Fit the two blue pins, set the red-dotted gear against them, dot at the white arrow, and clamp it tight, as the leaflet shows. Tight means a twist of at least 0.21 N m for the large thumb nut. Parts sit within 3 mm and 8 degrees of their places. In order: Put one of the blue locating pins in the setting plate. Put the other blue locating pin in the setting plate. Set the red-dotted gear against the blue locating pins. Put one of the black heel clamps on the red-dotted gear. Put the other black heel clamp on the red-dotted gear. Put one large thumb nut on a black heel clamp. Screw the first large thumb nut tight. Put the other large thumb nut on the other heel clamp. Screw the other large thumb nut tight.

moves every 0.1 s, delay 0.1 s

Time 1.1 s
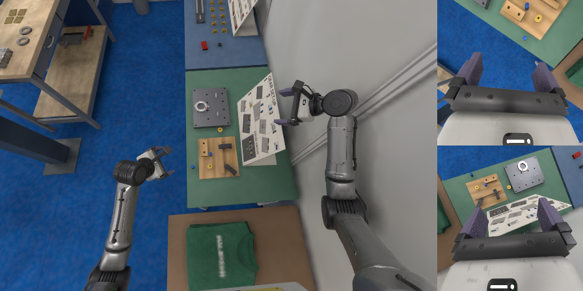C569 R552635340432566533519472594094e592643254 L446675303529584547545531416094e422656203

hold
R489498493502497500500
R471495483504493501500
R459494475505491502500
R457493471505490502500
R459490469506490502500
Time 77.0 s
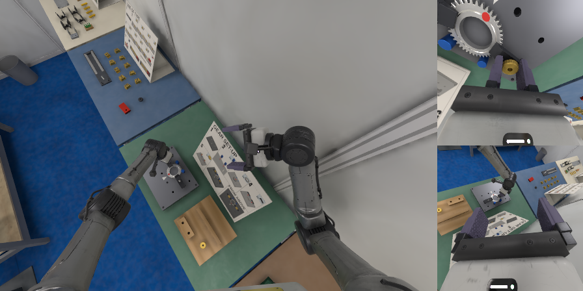C569 R507619295413547516487448585094e576655237 L430732319500600500419500559028e418639253

L501500500500557500500
L501500500500557500500
L501500500500557500500e495493507
L501500500500556500500
L501500500500556500500
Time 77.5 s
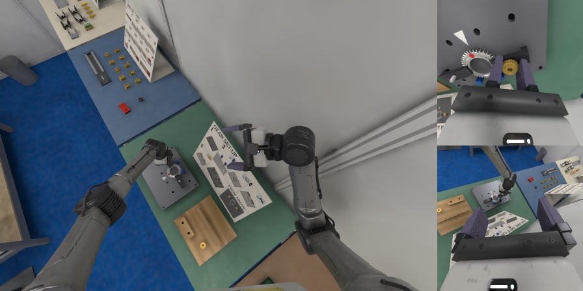C569 R507619295413547516487448584094e576655237 L430732319500600500509500600028e416636256

L501500500500556500500
L501500500500557500500
L501500500500557500500
L501500500500556500500
L501500500500556500500
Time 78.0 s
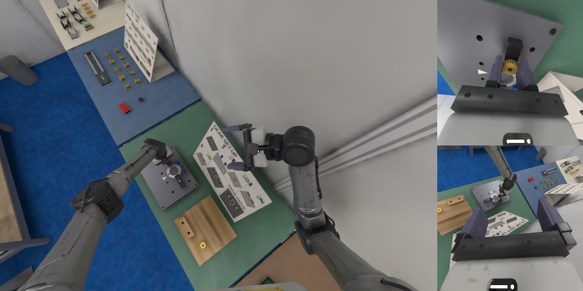C569 R507619295413547516487448585094e576655237 L430732319500600500590500544028e415634258

L501500500500553500500
L501500500500534500500
L500500500500513500500
hold
hold
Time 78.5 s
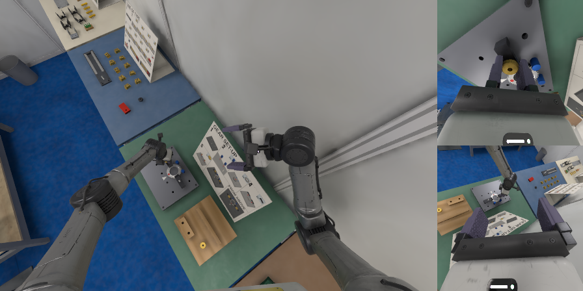C569 R507619295413547516487448585094e576655237 L430733319500600500600500494028e415634259

L500500500500500500510
L501500500500500500509
hold
hold
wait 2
L499500500500496500500
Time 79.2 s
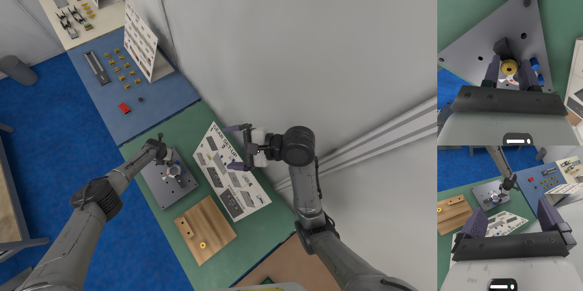C569 R507619295413547516487448585094e576655237 L430733319500600500600500494037e415634259

L499500500500477500500
L499500499500456500500
L500500499500446500500e500502498
L500500500500444500500
L500499501500443500500
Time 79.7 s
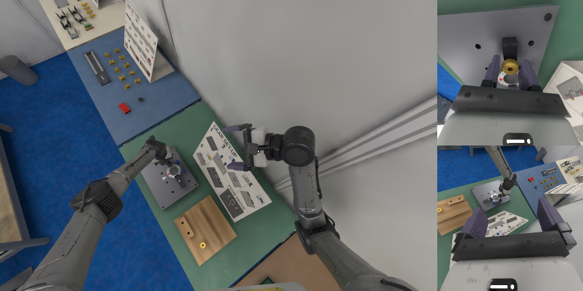C569 R507619295413547516487448585094e576655237 L430733319500600500584500554037e415635257

L501500500499443500500
L501500500499444500500
L500500500500444500500
L499500500500444501500
L499501499500443501500
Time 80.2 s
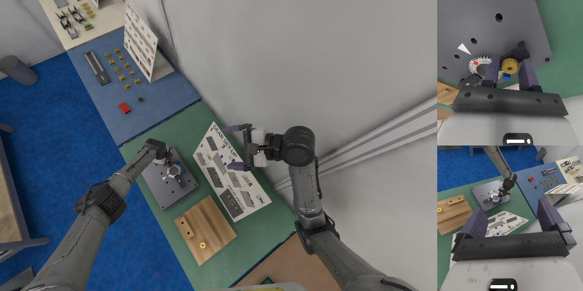C569 R507620295413547516487448585094e576655237 L430732319500600500497500600037e417637255

L501500500500443500500
L500500500500444500500e501503498
L500500500500444500500
L500500501500444500500
L501500500500444500500
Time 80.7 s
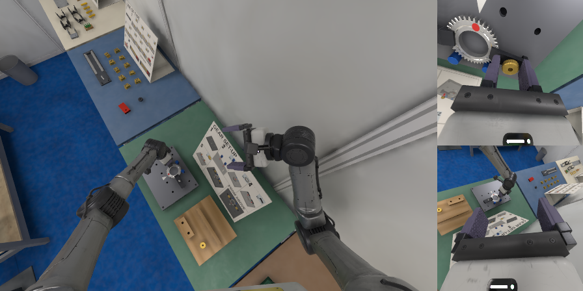C569 R507619295413547516487448585094e576655237 L430732319500600500413500549037e418639253

L500500500500443500500
L500500500500443500500
L500500499500444500500
L501500500500444500500
L500500500500444501500
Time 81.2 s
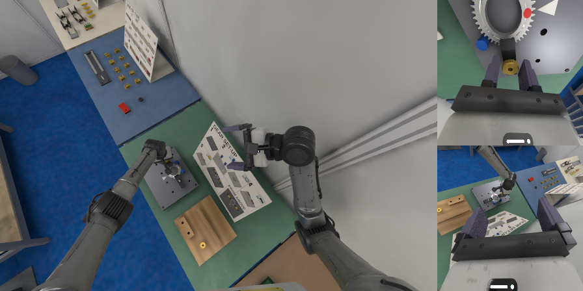C569 R507619295413547516487448585094e576655237 L430732319500600500413500451037e421642251

L500500500500444501500e506502499
L500500500500443500500
L499500500500443500500
L500501499500444500500
L501500500500444500500
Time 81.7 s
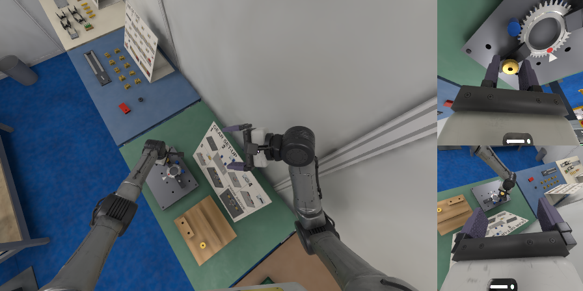C569 R507620295413547516487448585094e576655237 L430732319500600500498500400037e425644250

L500500500500444500500
L500500501500444500500
L501501500500447500500e506503498
L500500500500466500500
hold
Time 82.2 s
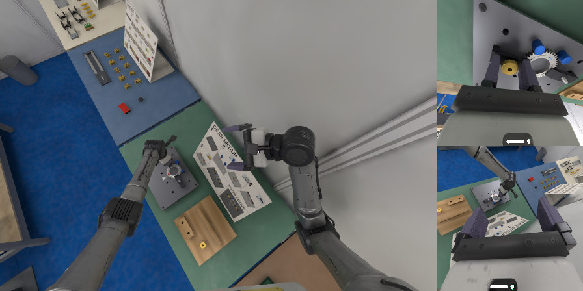C569 R507620295413547516487448585094e576655237 L430733319500600500581500442037e429645248

hold
L501500500500500501463
hold
hold
hold
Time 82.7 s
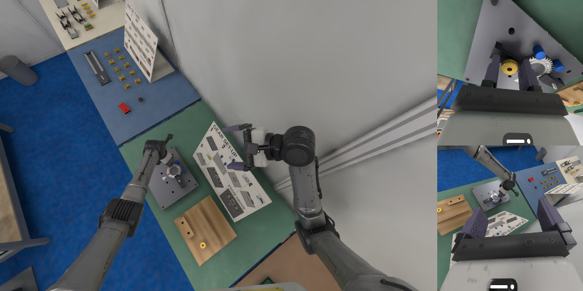C569 R507619295413547516487448585094e576655237 L430732319500600500584500446037e429645248

hold
hold
L501500500500504499500
L501500500500523499500
L501500500500544500500
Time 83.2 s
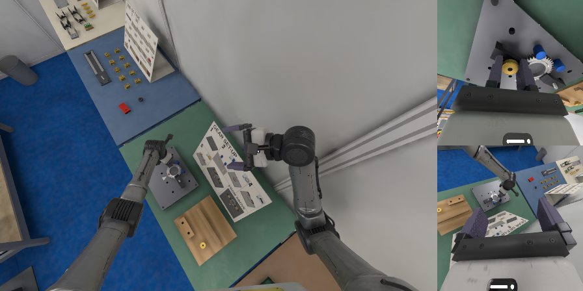C569 R507619295413547516487448585094e576655237 L430732319500600500581500441029e428645248

L501500500500554500500
L501500500500556500500
L501500500500556500500
L501500500500557500500
L501500500500557500500
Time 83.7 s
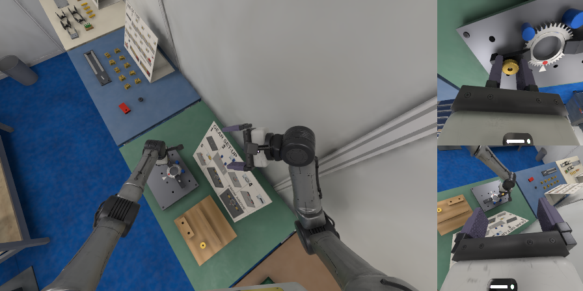C569 R507619295413547516487448585094e576655237 L430732319500600500496500400028e424643250

L501500500500556500500e491494505
L501500500500556500500
L501500500500557500500
L501500500500556500500
L501500500500556500500
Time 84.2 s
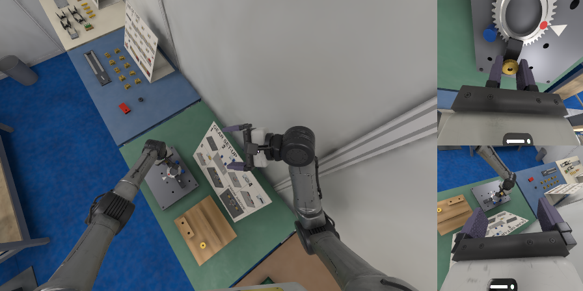C569 R507620295413547516487448585094e576655237 L430733319500600500412500452028e421641252

L501500500500557500500
L501500500500557500500
L501500500500556500500
L501500500500556500500
L501500500500556500500
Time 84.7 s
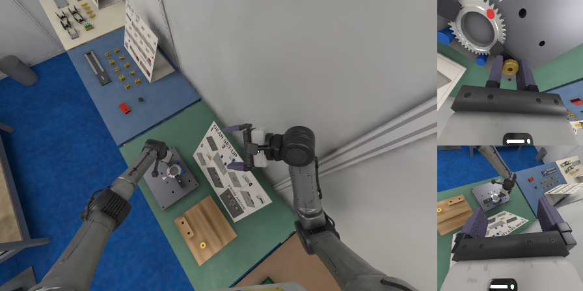C569 R507620295413547516487448585094e576655237 L430733319500600500413500550028e418639254

L501500500500557500500
L501500500500557500500e494494506
L501500500500556500500
L501500500500556500500
L501500500500557500500
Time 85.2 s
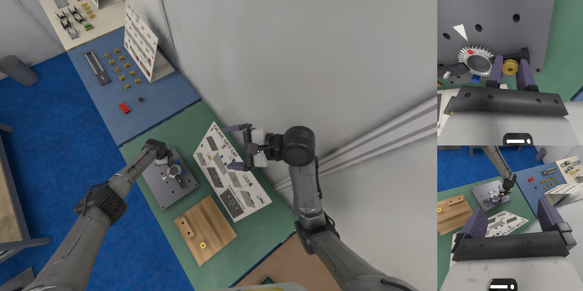C569 R507619295413547516487448585094e576655237 L430733319500600500498500600028e416636256

L501500500500557500500
L501500500500556500500
L501500500500556500500
L501500500500557500500
L501500500500557500500
